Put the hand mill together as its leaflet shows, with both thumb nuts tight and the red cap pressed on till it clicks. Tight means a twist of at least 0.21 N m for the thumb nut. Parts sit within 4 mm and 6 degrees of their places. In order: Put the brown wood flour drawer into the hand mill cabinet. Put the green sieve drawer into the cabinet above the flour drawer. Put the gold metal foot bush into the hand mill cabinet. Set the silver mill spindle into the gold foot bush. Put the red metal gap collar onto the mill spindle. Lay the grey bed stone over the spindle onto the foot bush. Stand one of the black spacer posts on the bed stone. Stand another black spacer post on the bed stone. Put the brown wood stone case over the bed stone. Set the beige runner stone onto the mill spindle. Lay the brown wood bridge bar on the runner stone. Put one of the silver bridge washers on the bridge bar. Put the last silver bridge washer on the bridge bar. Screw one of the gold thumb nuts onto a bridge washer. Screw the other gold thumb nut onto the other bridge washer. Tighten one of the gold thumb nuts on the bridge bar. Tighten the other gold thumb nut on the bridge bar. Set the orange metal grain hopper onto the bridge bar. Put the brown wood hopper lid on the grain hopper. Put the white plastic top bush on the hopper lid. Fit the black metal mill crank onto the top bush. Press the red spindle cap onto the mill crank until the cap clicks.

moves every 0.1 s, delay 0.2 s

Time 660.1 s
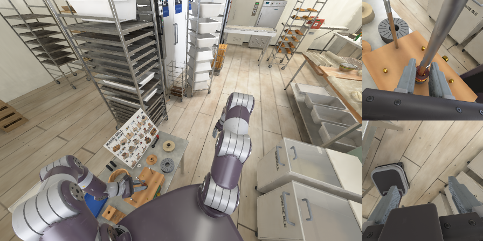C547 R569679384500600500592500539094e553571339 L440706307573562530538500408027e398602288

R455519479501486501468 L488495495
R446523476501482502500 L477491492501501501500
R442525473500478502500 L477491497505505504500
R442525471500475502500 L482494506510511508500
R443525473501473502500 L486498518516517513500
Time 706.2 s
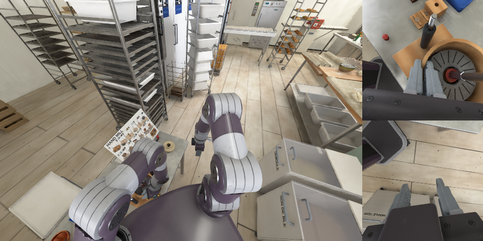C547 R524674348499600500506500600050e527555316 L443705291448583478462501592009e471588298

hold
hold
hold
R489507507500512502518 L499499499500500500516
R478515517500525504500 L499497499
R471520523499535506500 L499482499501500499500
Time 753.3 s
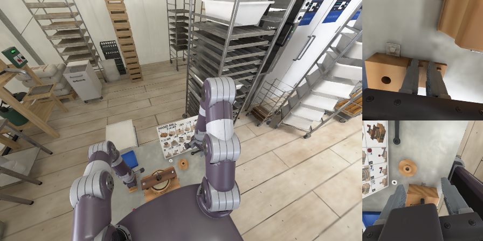C547 R525675348500600500568500427068e526550328 L413742317500600500538500407018e415615312

hold
hold
hold
L497500498
L495500497
L495499496
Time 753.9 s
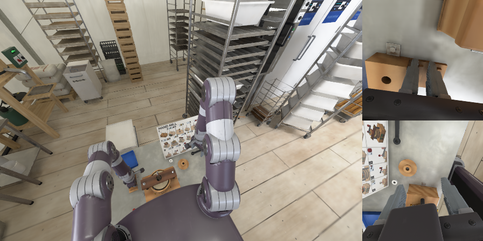C547 R525675348500600500568500427068e526550328 L413742317500600500537500407018e415615312

L495499497
L494500497
L495499497
L495499497
L495499497
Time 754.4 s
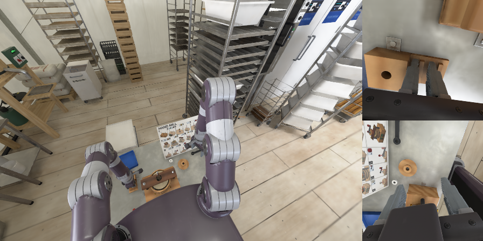C547 R525675348500600500568500427068e526550328 L410742316500600500537500407018e412615311

L495499497
L495499498
L495499498
L495499497
L495499497
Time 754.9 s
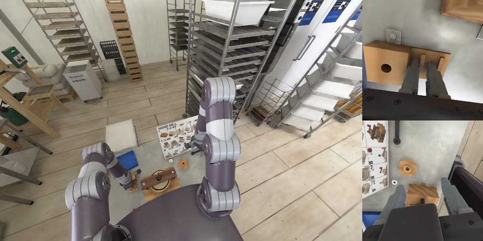C547 R525675348500600500568500427068e526550328 L408741315500600500538500407018e410614310

L495499497
L495499497
L496500497
L495500497
L495499498
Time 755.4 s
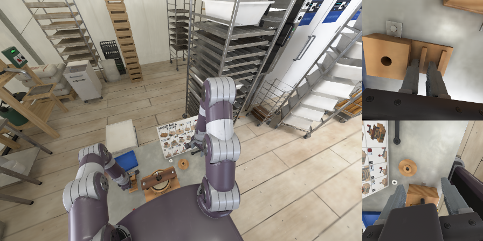C547 R525675348500600500568500427068e526550328 L405741314500600500537500407018e407614308

L497499498
hold
hold
hold
hold
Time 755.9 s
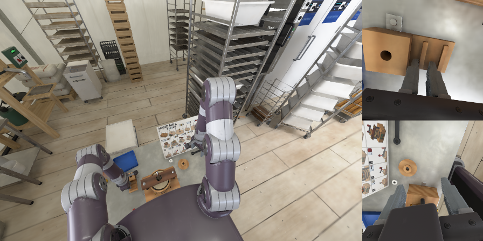C547 R525675348500600500568500427068e526550328 L403742313500600500537500407018e406615308

L500490500500500500503
L499481500
L495477501
L491480502
L487486504
L486492504500500500500
